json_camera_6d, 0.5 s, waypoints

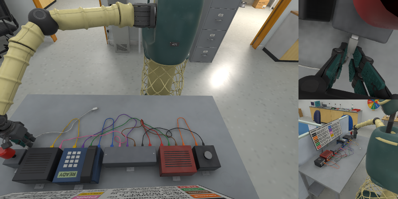R -646 225 714, -6 64 77, -100 0 -8, 15. Base. Camera 1593, 6 -64 -77
{"arm": {"position": [-0.646, 0.225, 0.714], "rotation": [0.047, 0.771, -0.635, -0.997, -0.002, -0.076], "gripper": 0.015}, "base": [0.000, 0.000, 0.000]}

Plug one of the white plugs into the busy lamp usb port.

{"arm": {"position": [-0.644, 0.228, 0.713], "rotation": [0.047, 0.770, -0.636, -0.997, -0.003, -0.077], "gripper": 0.000}, "base": [0.000, 0.000, 0.000]}
